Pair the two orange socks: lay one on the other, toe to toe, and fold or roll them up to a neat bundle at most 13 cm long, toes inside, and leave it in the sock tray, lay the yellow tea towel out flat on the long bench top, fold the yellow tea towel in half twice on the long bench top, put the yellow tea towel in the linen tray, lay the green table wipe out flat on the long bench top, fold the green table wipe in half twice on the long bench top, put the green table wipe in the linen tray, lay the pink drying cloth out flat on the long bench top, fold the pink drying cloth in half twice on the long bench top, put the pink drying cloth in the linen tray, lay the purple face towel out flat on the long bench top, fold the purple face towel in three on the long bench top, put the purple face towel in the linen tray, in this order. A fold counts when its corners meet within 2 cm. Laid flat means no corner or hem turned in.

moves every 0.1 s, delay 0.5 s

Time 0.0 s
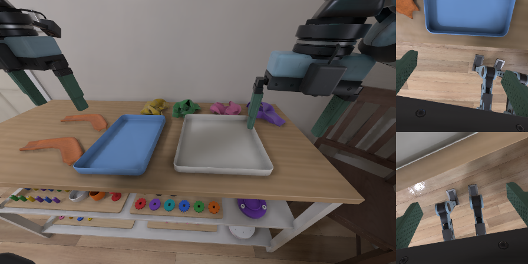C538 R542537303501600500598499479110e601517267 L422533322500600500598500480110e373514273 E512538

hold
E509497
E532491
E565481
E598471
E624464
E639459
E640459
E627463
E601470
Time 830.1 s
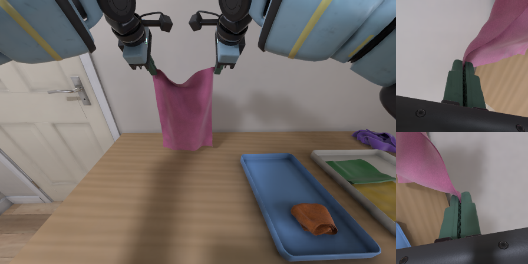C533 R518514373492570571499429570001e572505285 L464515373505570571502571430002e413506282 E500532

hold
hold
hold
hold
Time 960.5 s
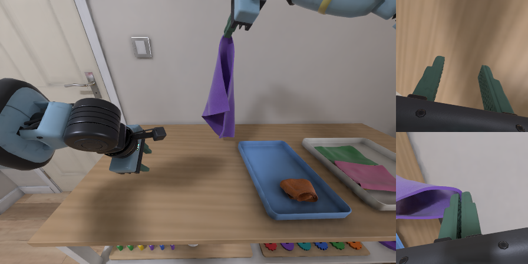C533 R524489377486555582504417556002e571497280 L462573328507585551507551414045e386518271 E500532

R498502497499509504500 L507495502503493488500
R499503498499509503500e492503503 L507495501502493489500
R500503498500509503500 L509495501502493489500
R500503497500509503500 L510495501503493488500
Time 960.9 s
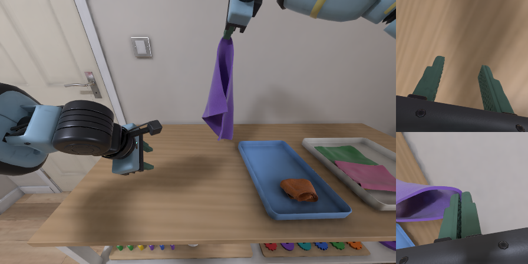C533 R524490376495555584517418555002e570497280 L465571328517580557527552419045e383520270 E500532

R499503497500509503500 L510495501503493488500
R498502497499509504500 L510494500503493488500e501503501
R499503497499509504500 L510495500503493488500
R500503496500509503500 L510494501503493489500
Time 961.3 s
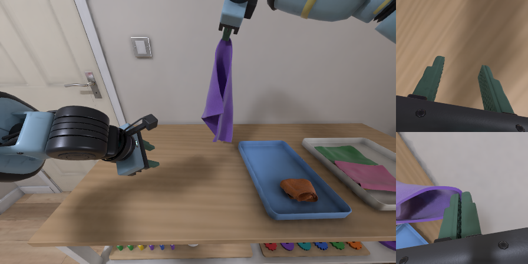C533 R523491375502556583527420553002e567498281 L468569329523575562543549424045e382523270 E500532

R500501495500509503500 L511494501503493489500
R499503496499509503500 L511495501503493488500
R499503497500509504500 L511494502503493488500
R499503497500509504500 L512493503503493488500
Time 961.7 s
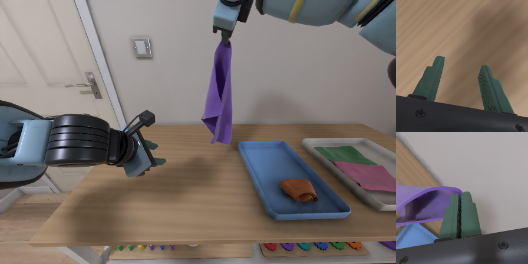C533 R523492373511557582538422549002e562498281 L473566329529568568559543432045e382524271 E500532

R500503497499509503500 L514494503503493488500
R500503497499509503500 L514494503503492488505
R499503497500508503500 L514494503503492489500e513504511
R499503497500509503500e490498498 L515493503503493489500
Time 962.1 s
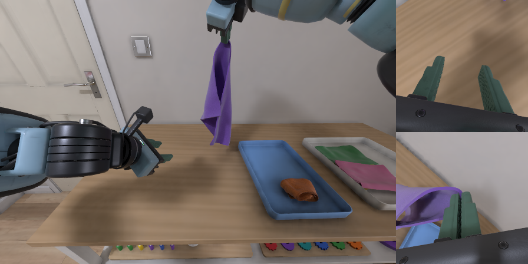C533 R522493371519558579548424544002e559497280 L477563329532559574573534440045e384527273 E500532

R499503497500509504500 L516493503503493488500e515507512
R499501496500509504500 L517492503503493488500
R499506497499509503500e486502499 L516496503502493489500
R500501497500509503500 L515491504503493489500
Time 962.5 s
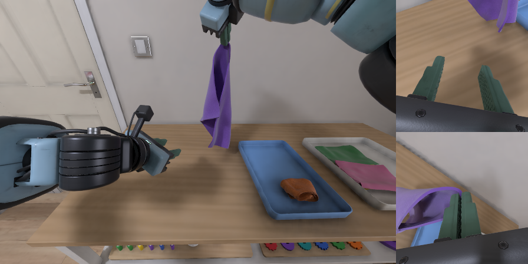C533 R522493370527560576558427537002e553497279 L484559331533549581585521452050e389529277 E500532

R500502496500507503500 L512495502503495491500
R500502498500504502500 L508498502502497494500
R500500499 L503498502501498497500
L501499500
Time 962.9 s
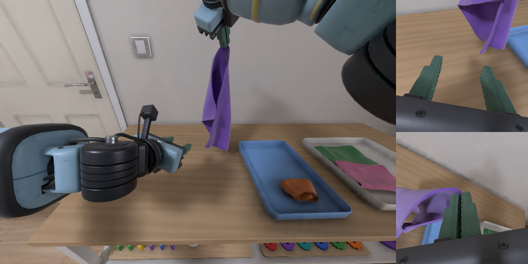C533 R521496368534561571566431528002e547498279 L491557332532540586592507462050e396533283 E500532

hold
hold
hold
hold
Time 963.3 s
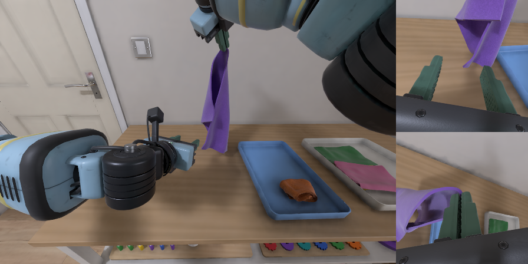C533 R521497368537563569570433524002e545499279 L495556334531535589594499467050e400536286 E500532

R499500500
hold
hold
hold
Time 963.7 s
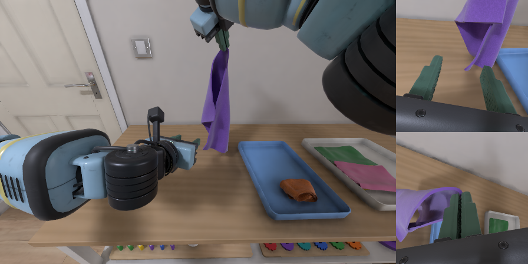C533 R521497368537563569570433524002e545499279 L495556333531535589595499468050e400536286 E500532

hold
R500499500
hold
hold
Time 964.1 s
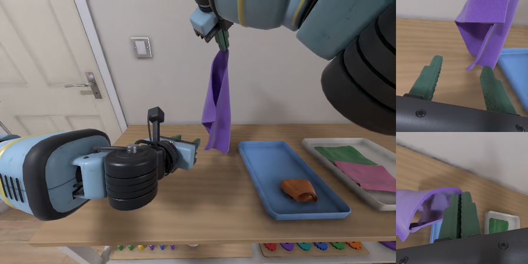C533 R521497368537563569570433524002e545499279 L495556333531535589595499468050e400536286 E500532

hold
hold
hold
hold
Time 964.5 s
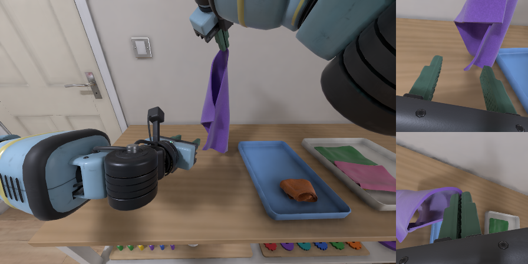C533 R521497368537563569570433524002e544499279 L495556333531535589595499468050e400536286 E500532

hold
hold
hold
hold
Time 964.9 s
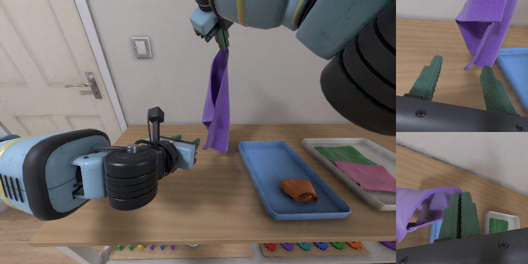C533 R521497368537563569570433524002e544499279 L495556333531535589595499468050e400536286 E500532

hold
hold
hold
hold
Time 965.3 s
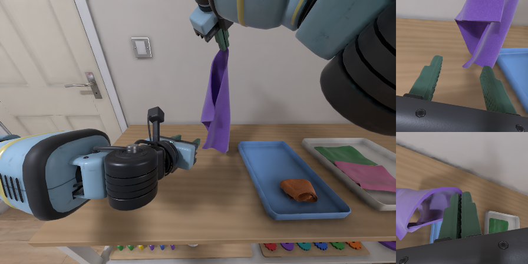C533 R521497368537563569570433524002e544499279 L495556333531535589595499468050e400536286 E500532

hold
hold
hold
hold
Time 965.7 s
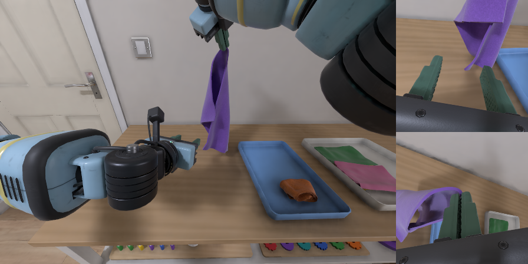C533 R521497368537563569570433524002e544499279 L495556333531535589595499468050e400536286 E500532

hold
hold
hold
hold
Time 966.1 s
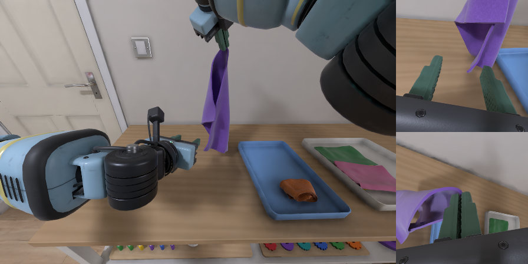C533 R521497368537563569570433524002e544499279 L495556333531535589595499468050e400536286 E500532

hold
hold
hold
L506496501501497503500
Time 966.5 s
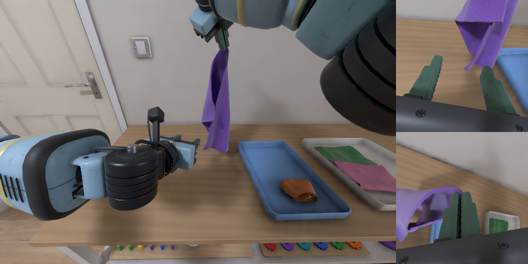C533 R521497368537563569570433524002e544499279 L495556333531535589595499468050e400536286 E500532

L513491502503493505500
L519488505504490507500
L521487507504488509496
L522488509505487510500
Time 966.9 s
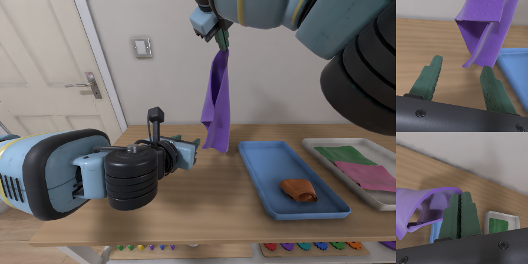C533 R521497368537563569570433524002e544499279 L495556334530535589595499468050e400536286 E500532

L521490509505487510497
L519493511505487510500e550486503
L518496513505487510493
L517498516505487510500
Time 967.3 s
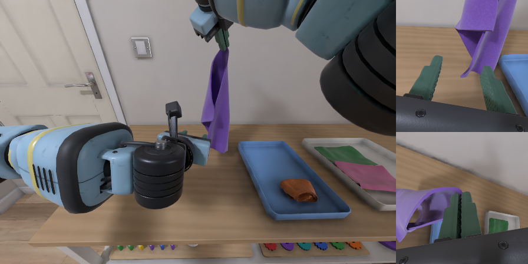C533 R521497368537563569570433524002e544499279 L502552336515532593598510481046e416531291 E500532

L515499517505488509500
L511499514504491507500
L507499510503494505500
hold
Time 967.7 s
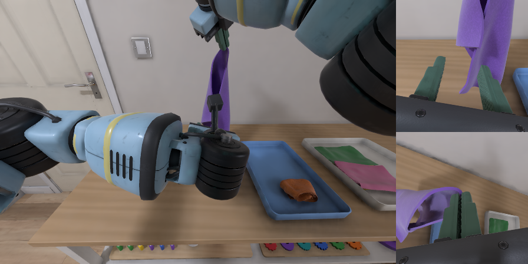C533 R521497368537563569570433524002e544499279 L510548340492526596597526501036e438525293 E500532

L500500501500499501500
hold
hold
hold
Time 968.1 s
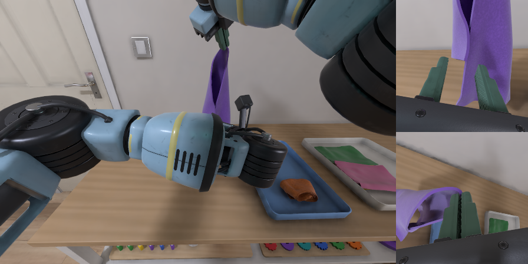C533 R521497368537563569570433524002e544499278 L515548347475518595592536517036e452526292 E500532

hold
L499501506
L497502512500500500496
L495502514
L496500513500500500493
R500500500 L497500511
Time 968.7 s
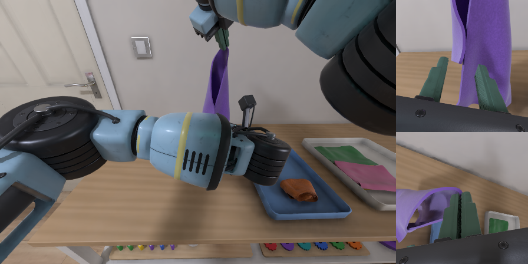C533 R521497368537563569570433524002e544499279 L515548347474518595591536518036e453526292 E500532

L498500508
Le499496499
hold
hold
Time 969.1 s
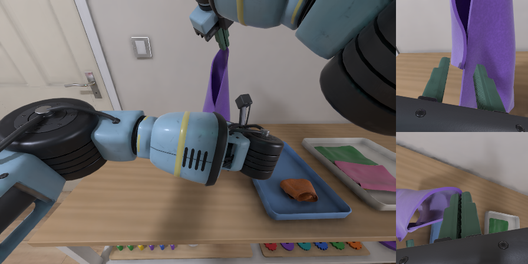C533 R521497368537563569570433524002e544499278 L514548352474518595591537518026e452527292 E500532

L500500500500500500487
hold
hold
hold
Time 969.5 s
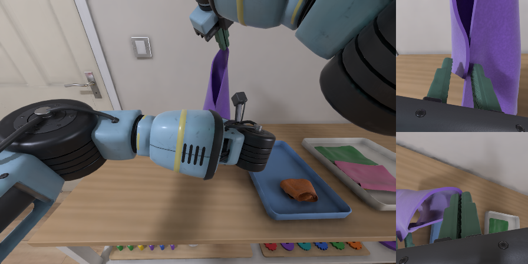C533 R521497368537563569570433524002e544499278 L513548354474518595591537518026e451526292 E500532

L500500500500500500487
hold
hold
hold
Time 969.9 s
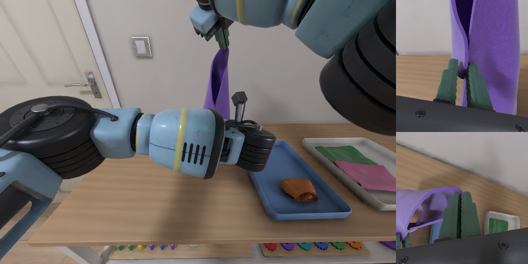C533 R521496368537563569570433524002e544499278 L513548354474518595591537518013e451526292 E500532

hold
hold
hold
hold
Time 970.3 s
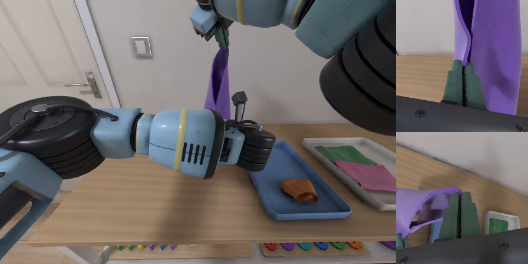C533 R521496368537563569570433524002e544499278 L513548354474518595591537518003e451526292 E500532

hold
hold
hold
hold
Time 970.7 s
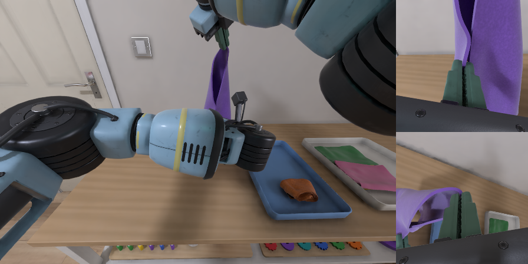C533 R521496368537563569570433524002e544499278 L513548354474518595591537518003e451526292 E500532

hold
hold
hold
hold
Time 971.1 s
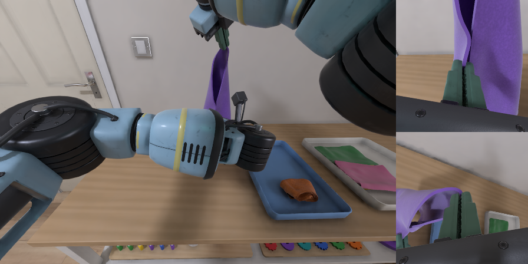C533 R521496368537563569570433524002e544499278 L513548354474518595591537518003e451526292 E500532

hold
hold
hold
R501500501499498499500 L494498501498503502500
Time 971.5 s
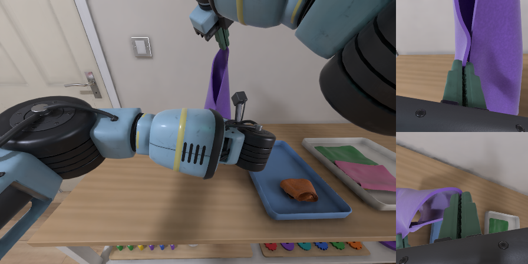C533 R521496368537563569570433524002e544499278 L513548354474518595591537518003e451526292 E500532

R503501502499495498500 L487495503496505506500
R503501503498492497500 L480491506494508509500
R504501504498490497500 L478490507493509511500
R503502504498489497500 L476489508492510511500
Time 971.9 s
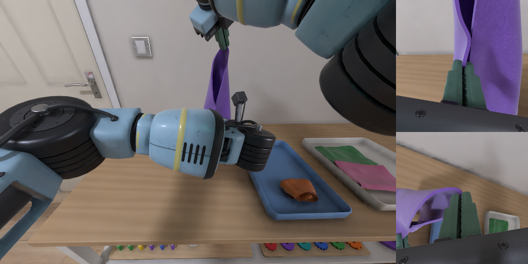C533 R521496368537563569570433524002e544499278 L513548354474518595591537518003e451526292 E500532

R503503503498489496500 L476488508492510512500e465483493
R503503503498489496500e520499503 L477486508492510512500
R503503503498488496500 L478486507492510512500
R503504503498489496500 L478485508492510512500
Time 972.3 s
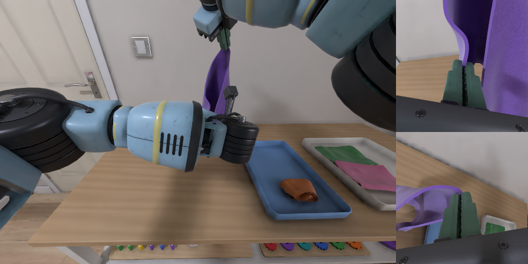C533 R522497369532563571564431533002e550498280 L506545356482523596587548505003e440522292 E500532

R501507504498489496500 L478487508492510512500
R499505503498489496500 L478485509492510511500
R499505502498489496500 L479484508492510511500
R499506502498489496500 L480484508492510512500
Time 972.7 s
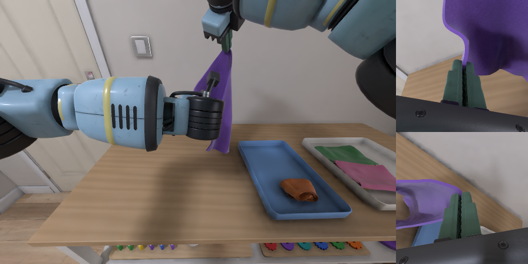C533 R524498370523563574553428545002e558499281 L496540360491531595577562486003e426515289 E500532

R500507503497489496500 L480484509492510512500
R499507503497489496500 L481484509492510512500e488501495
R498506502498489496500 L482482509493510512500
R498507502499489496500 L483483509493510512500
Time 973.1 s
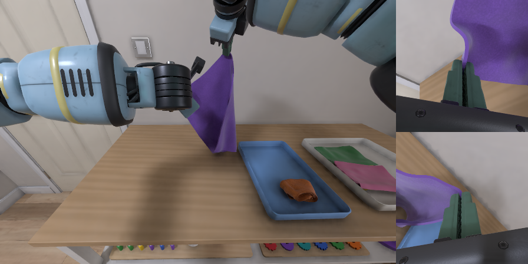C533 R524501372514564575539427556002e564501283 L485533364500543590560573466003e415511285 E500532

R497507501498489496500e509502501 L484481509493510512500
R497509502498489496500 L484482509492510512500
R496509502498489496500 L484481510492510512500
R494510502498489496500 L484482511492510512500
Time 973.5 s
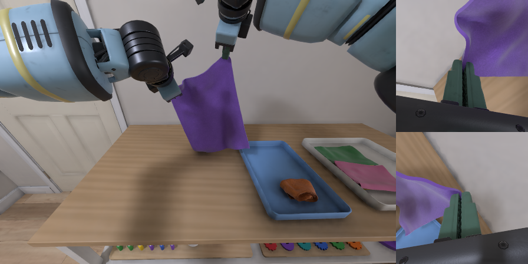C533 R524503373506566575526427563002e567502284 L478526367504552585542576451003e410509282 E500532

R493509501498489497500 L486482511493510512500
R494507501498491497500 L490485507495508510500
R497505501499494498500 L493489504497505507500
R498502500 L496494502498503503500
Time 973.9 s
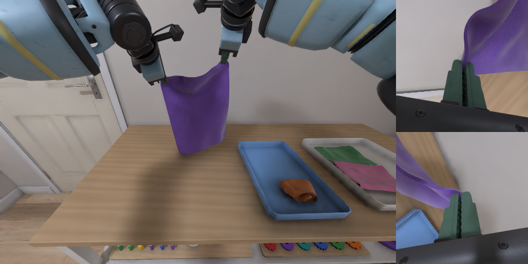C533 R522508374497568573509428568002e570505285 L470517372506564577518575436003e411506281 E500532

hold
hold
hold
hold
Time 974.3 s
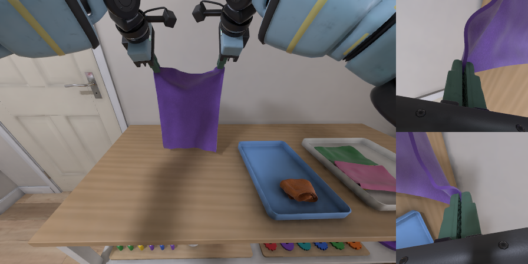C533 R520510374492570571499429570002e570507286 L466512375505570572503571430003e417503281 E500532

hold
hold
hold
hold
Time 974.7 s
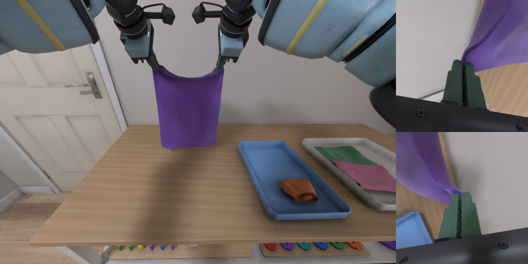C533 R520511374491570571499429570002e571507286 L466511375506570571502571429003e417503282 E500532

hold
hold
hold
hold
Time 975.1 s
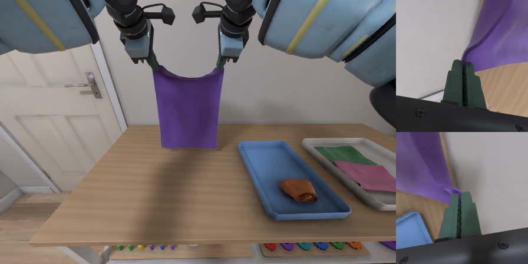C533 R520511374491570571499429570002e571507286 L466512375506570571502571430003e417503282 E500532

hold
hold
hold
hold
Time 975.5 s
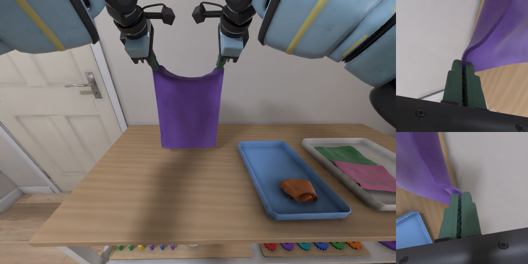C533 R520511374491570571499429570002e571507286 L466512375506570571502571430003e417503282 E500532

hold
hold
hold
hold
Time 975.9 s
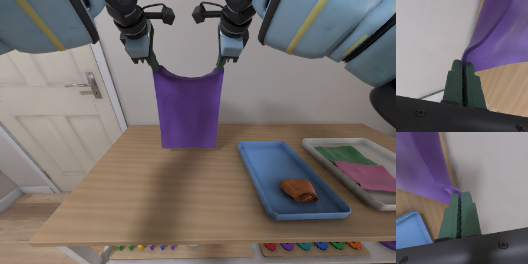C533 R520511374491570571499429570002e571507286 L466511375506570571502571430003e417503282 E500532

hold
hold
hold
hold
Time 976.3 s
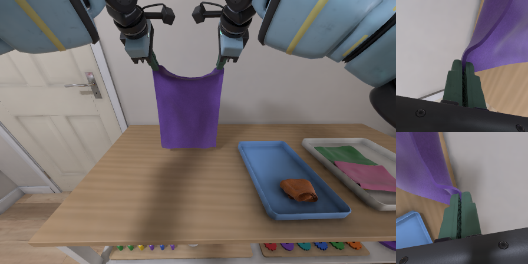C533 R520511374491570571499429570002e571507286 L466511375506570571502571430003e417503282 E500532

hold
hold
hold
hold
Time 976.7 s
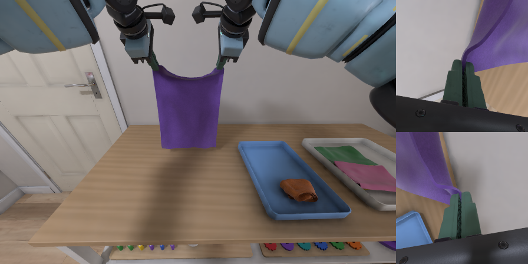C533 R520511374491570571499429570002e571507286 L466511375506570571502571430003e417503282 E500532

hold
hold
hold
R500501505 L500500505
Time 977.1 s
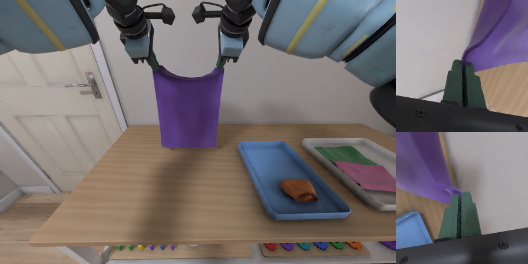C533 R520511374491570571499429570002e571507286 L466511375506570571502571430003e417503282 E500532

R501502511 L499501511
R501503517 L499502517501500501500
R501502521501500500500 L500503521
R501502523 L499503522501500500500
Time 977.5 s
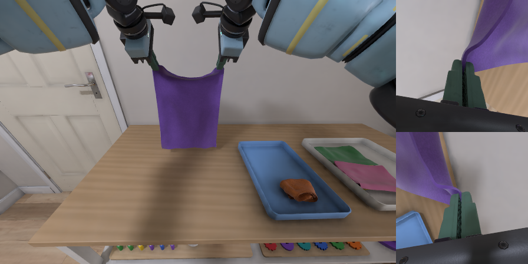C533 R520511374491570571499429570002e571507286 L466511375506570571502571430003e417503282 E500532

R502502522502500499500 L499503521
R501501516 L498502516501500500500
R500500509 L499502510
R500499504 L499500505
